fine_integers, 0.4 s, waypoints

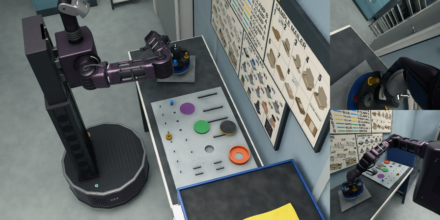R 463 100 148, 33 -7 -94, 26 97 2, 0, tips 20 38 69, 14 41 105, 5 36 63, -8 34 58, -19 33 50. Base. Camera 131 -1399 1577, 12 61 -78, 96 -28 -7
46285,9956,14810,3675,27745,-377,0,2005,3792,6919,1432,4080,10480,470,3645,6290,-829,3352,5760,-1880,3250,5048,0,0,0

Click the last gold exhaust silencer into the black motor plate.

46263,9852,14539,3673,27746,-378,0,1852,3692,6765,1434,4106,10506,463,3621,6326,-831,3348,5604,-1836,3251,4996,-1,-2,-1
